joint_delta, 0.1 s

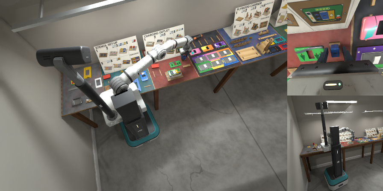R joints 74 77 37 0 66 -66, 261 -725 33, 0 -1 -100, -15 -99 1, 46. Torso joints 557. Base. Camera -535 -37 1226, 43 -10 -90, -40 -91 -9

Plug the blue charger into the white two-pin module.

R500500500500500500460 B500500500
